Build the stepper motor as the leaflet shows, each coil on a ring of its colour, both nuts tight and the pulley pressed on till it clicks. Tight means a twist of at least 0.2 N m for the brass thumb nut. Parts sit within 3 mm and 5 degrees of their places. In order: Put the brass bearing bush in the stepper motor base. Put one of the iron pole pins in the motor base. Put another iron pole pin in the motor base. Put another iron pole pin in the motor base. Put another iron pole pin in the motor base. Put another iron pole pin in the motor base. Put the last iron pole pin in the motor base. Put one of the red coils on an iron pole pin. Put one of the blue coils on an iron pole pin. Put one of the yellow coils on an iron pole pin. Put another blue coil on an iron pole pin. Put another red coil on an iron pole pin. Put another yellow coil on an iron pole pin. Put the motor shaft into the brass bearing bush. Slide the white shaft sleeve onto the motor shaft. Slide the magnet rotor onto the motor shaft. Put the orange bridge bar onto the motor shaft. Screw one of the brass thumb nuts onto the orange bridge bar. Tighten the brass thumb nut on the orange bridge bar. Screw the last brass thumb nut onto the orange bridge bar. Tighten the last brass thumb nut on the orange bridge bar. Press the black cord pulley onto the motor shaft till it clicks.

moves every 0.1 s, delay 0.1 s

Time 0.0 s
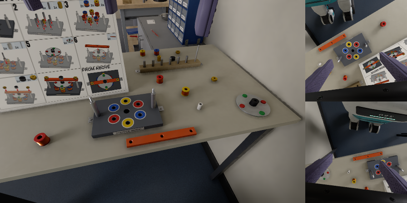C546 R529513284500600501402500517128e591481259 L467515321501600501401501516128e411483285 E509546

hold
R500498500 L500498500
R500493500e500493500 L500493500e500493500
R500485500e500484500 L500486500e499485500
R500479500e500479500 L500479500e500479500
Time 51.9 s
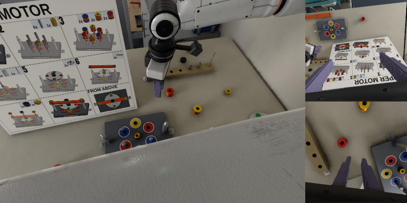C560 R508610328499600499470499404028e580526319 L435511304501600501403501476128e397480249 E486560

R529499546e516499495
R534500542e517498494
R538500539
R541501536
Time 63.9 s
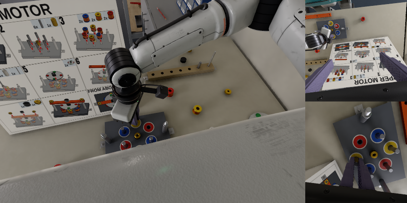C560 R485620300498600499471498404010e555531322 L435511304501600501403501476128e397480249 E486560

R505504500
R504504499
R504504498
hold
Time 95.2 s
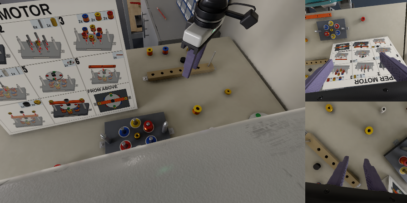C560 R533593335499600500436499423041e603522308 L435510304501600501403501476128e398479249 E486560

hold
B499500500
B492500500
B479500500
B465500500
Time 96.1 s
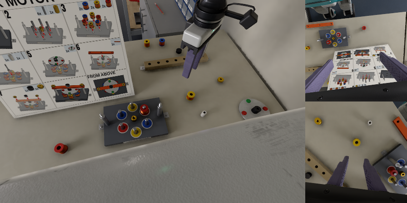C560 R533594335499600500436500423041e603522308 L435510304501600501403501476128e398479249 E486560

B451500500
B461500500
B474500500
B488500499
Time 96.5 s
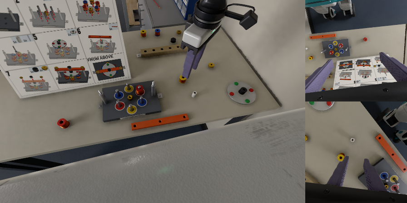C560 R533593335499600501436500423041e603522309 L435510304501600501403501476128e397479249 E486560

B498500491
B502500475
R501498501 L501498502 B501500459
R502497499500501500500 B500500451
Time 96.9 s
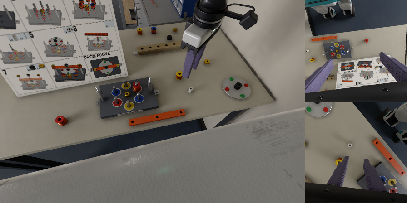C560 R533594335500600500436500423041e603522308 L435511304501600501403501476128e398479249 E486560

B499500453
L500500500 B499500465
B500500483
R498503500 L498503499 B507500497
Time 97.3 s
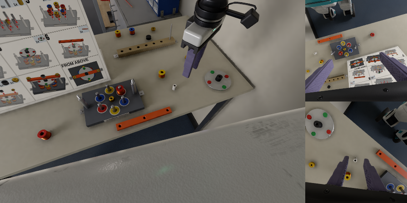C560 R533593335499600500436500423041e603522308 L435510305500600501403501476128e398479249 E486560

B520500502
R499502502 B535500501
B547500499
B554500499
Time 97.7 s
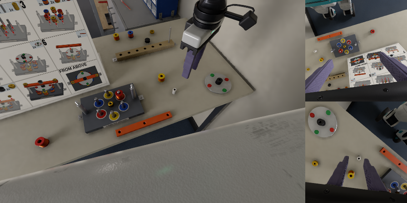C560 R533593335499600501436500423041e603522309 L435510304501600502403501476128e397479250 E486560

B556500500
B553500500
B545500499
L501499499 B533500499
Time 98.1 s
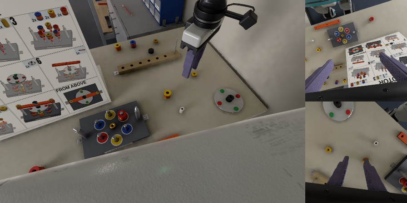C560 R533594335500600500436500423041e603522308 L435511304501600501403501476128e398479249 E486560

R501499498500499500500 B518500500
B505500502
B498500507
B496500515
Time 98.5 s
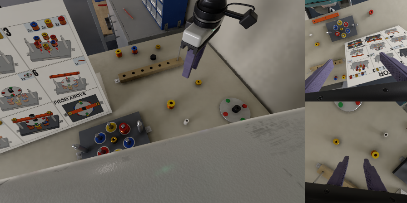C560 R533594335500600500436499423041e603522308 L435511305501600501403501476128e398479249 E486560

B497500523
R499498501 L499498500 B497500532
B496500540
R499498500 L499499499 B495499547
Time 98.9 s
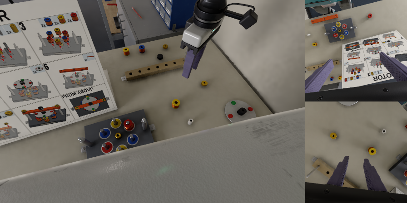C560 R533593335500600500436500423041e603522308 L435510304501600501403501476128e398479249 E486560

B494499553
R499500500 B493500559
B492500565
L499500499 B492499570
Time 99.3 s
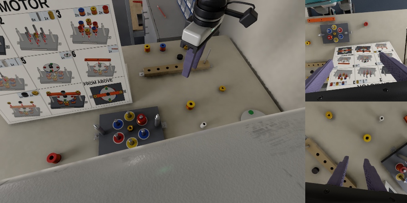C560 R533593335500600500436500423041e602522308 L434510304501600501403501476128e397479249 E486560

B491499574
B491500576
B491500579
B490499581
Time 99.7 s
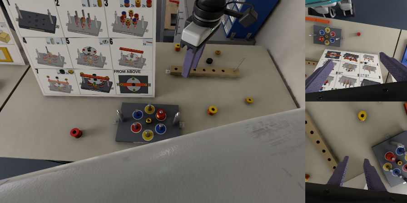C560 R533593335500600500436500423041e602522308 L434510304501600501403501476128e397479249 E486560

B490499581
L501499499 B490499580
R500500500 B491499579
B491499578
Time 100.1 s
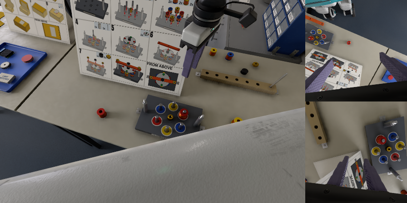C560 R533593335500600500436500423041e602522309 L434510304501600501403501476128e397479249 E486560

B491500575
B491500571
B492499566
B493499561
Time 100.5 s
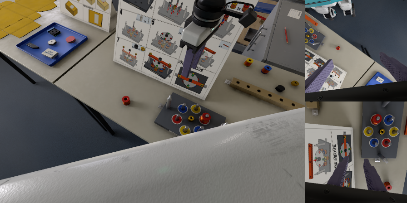C560 R533593335500600500436500423041e602522309 L434510304501600501403501476128e398479249 E486560

B494500555
R501500500 B494500548
B495500541
L501500500 B496500534
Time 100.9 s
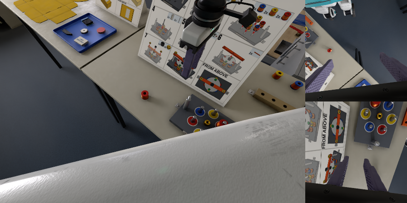C560 R533593335500600500436500423041e602522308 L434510304501600501403501476128e398479249 E486560

B497500526
L501500501 B498500517
R501503500 L501502501 B499500509
hold
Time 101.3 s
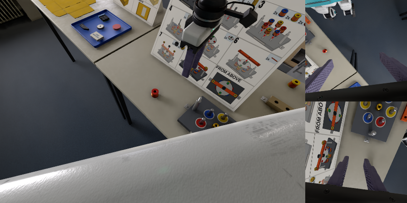C560 R533593335500600500436500423041e603522308 L435510304501600501403501476128e398479249 E486560

hold
hold
hold
R509499493500500501507
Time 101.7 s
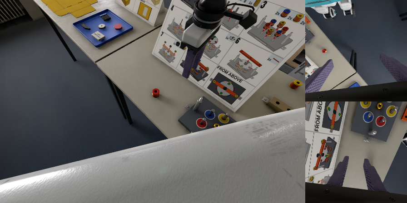C560 R533594335500600500436500423041e603522308 L435510304501600501403501476128e398479249 E486560

R520500486501501501500
R531504479502501502500
R538507474502501502500
R541508471502501503500
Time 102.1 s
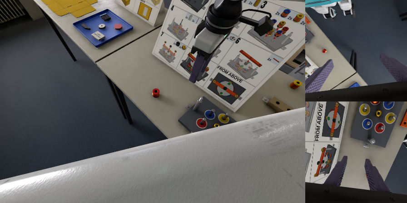C560 R541594329498600502436500423048e612524301 L435510304501600501403501476128e398479249 E486560

R542507471502501503500
R542507471502501502500
R542507472502501502500
R545506476501501502500
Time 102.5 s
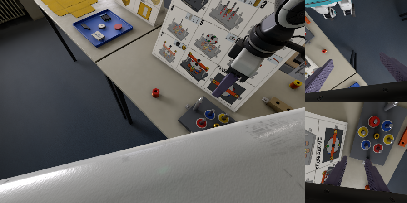C560 R559598317493600506435500424048e630530278 L435510304501600501403501476128e398479249 E486560

R548505481501501502500
R551505488502502502500e508517432
R552504494502502502500e502516440
R552503503502501502500e497512456
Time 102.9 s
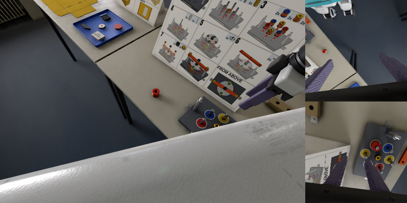C560 R580600308489599510433500426048e638537247 L435510304501600501403501476128e398479249 E486560

R551502510502501502500e497506471
R548501519502501502500e498503489
R546500525502501502500e500502503
R543499531503501502500e501499512
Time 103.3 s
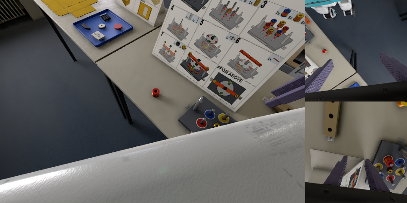C560 R603601312485598513432499427048e637541233 L435510304501600501403501476128e398479249 E486560

R540498534503502502500e502497519
R538497537503502502500e502496525
R535498539503501502500
R533499542503501501500
